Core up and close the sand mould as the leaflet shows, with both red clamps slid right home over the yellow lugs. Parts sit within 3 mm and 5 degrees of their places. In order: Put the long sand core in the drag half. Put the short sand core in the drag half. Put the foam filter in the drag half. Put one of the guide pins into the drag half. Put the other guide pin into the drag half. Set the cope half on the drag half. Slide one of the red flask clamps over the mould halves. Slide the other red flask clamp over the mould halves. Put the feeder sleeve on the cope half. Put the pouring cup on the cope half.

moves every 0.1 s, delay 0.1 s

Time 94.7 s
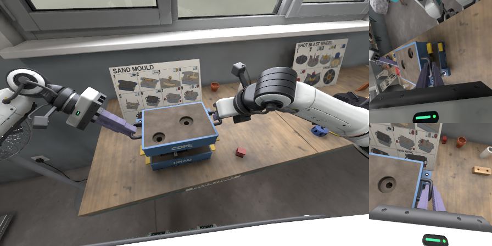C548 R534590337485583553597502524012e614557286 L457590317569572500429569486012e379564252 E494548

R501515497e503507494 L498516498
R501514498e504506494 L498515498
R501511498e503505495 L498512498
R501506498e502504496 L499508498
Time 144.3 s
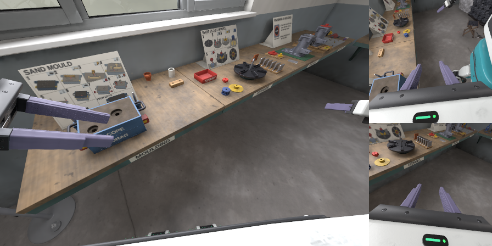C548 R665588351526559577595500468060e639522233 L462552292568564535547500411060e365537215 E494548

B500500423
B500500426
B500500429
B500500433
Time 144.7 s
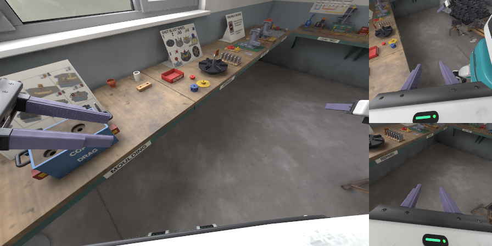C548 R665588351526559577595500468060e639522232 L462552292568564535547500411060e365537216 E494548

R499500501 B500500439
B500500445
B500500451
B500500457
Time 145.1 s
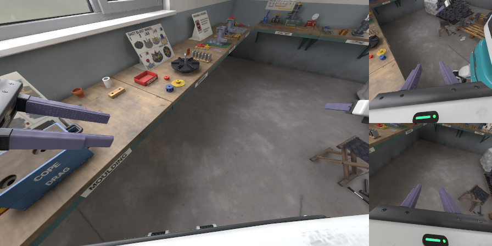C548 R665588351526559577595500468060e639522232 L462552292568564535547500412060e365537217 E494548

B500500464
R500500501 B500500472
R499500501 L499500500 B500500480
R499500501 B500500488
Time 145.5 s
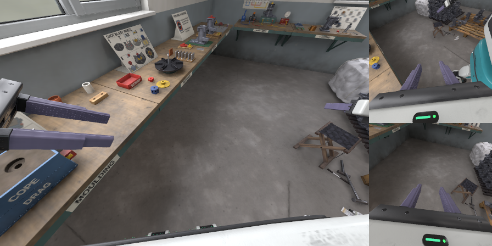C548 R665588351526559577595500468060e639522230 L462552292568564536547500412060e365537219 E494548

R499500501
B505500500
B513500500
B521500500
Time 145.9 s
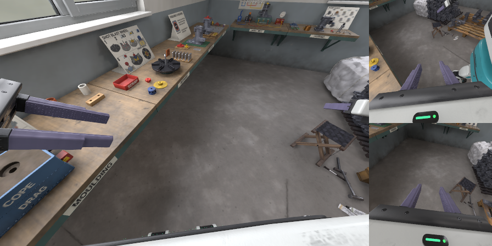C548 R664588352526559577595500468060e639523229 L461552292568564536547500412060e365536219 E494548

B529500500
B537500500
B544500500
B550500500
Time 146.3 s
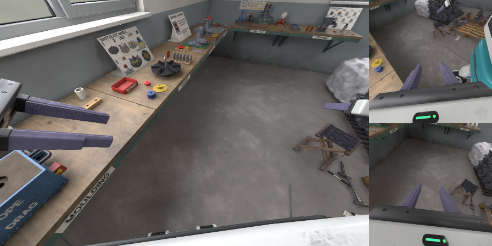C548 R664588352526559577595500468060e640523227 L461552292568564536547500412060e365536217 E494548

B555500500
B560500500
B564500500
B567500500
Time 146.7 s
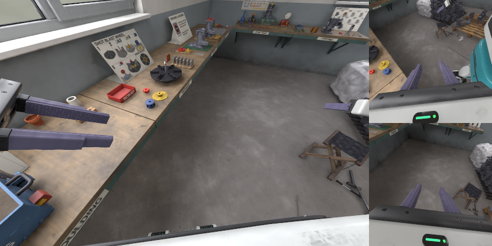C548 R664588352526559577595500468060e640523226 L461552292568564536547500412060e366536216 E494548

B568500500
B569500500
B569500500
B568500500
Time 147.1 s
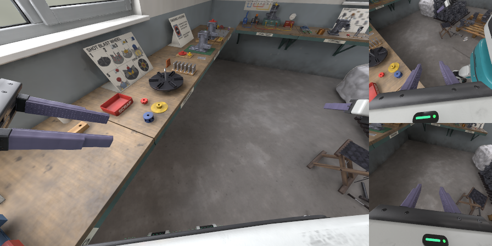C548 R664588351526559576595500468060e639523229 L461552292568564536547500412060e365536219 E494548

B566500500
B563500500
B559500500
B554500500
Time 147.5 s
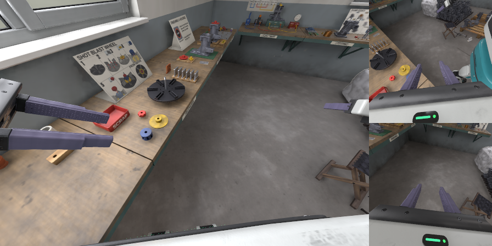C548 R664588351526559576595500468060e640523226 L461552292568564536547500412060e366536216 E494548

B548500500
B541500500
B534500500
B527500500
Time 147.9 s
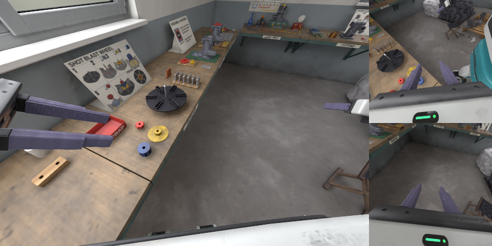C548 R664588351526559576595500467060e640523227 L461552292568564535547500412060e365536217 E494548

B519500500
B511500500
B504500501
B500500508
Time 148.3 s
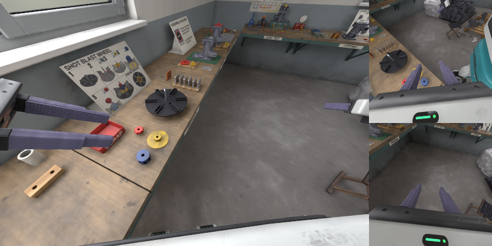C548 R664588351526559576595500468060e639523229 L461552292568564535547500412060e365536219 E494548

B499500519
B500500530
R499500501 L499500500 B501500540
R499500502 B501500549
